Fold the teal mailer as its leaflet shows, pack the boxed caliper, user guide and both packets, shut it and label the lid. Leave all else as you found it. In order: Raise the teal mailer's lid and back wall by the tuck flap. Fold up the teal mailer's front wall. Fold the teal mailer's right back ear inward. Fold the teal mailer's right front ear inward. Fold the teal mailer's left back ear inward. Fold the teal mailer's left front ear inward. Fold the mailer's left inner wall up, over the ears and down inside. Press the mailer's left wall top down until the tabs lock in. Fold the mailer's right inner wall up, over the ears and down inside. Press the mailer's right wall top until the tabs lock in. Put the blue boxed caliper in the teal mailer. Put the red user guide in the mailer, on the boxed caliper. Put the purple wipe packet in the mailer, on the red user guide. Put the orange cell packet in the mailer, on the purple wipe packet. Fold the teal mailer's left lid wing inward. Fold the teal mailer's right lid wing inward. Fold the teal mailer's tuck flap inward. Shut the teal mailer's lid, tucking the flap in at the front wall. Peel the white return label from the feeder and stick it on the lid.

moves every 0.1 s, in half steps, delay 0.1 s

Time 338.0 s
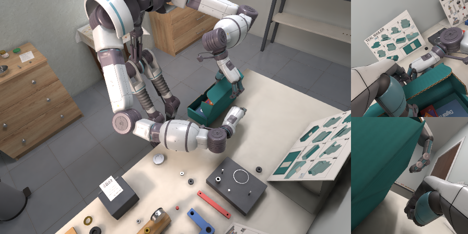C549 R556713421540573555555433549000t517556650i528562654m506564654e418694410 L541682437493599508427490568059t522478652i530399654m506398654e584650548

Lt499522500i500490500m500489500
Lt499522499i499489501m500489501
Lt500520498i499490500m500490500
Lt500513498i500495500m500495500
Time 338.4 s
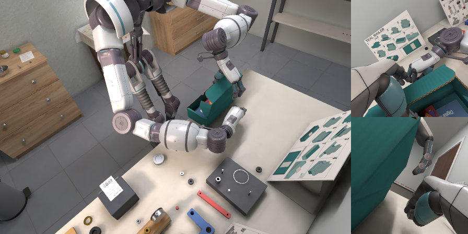C549 R556713421540573555555433549000t517556650i528562654m506564654e418694410 L541682437493599507427490568099t521504652i530385655m506384655e584650548

Lt500506499m500499500
Lt501500500
Lt500496501
Lt500494501
Lt500493502
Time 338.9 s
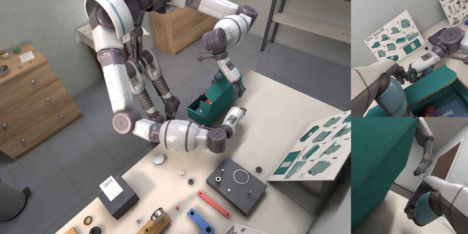C549 R556713421540573555555433549000t517556650i528562654m506564654e418694410 L541682437493599508427489568109t521511652i530382655m506382654e584650548

Lt500493502
Lt500494501
Lt500495501
R497500495 Lt500496500
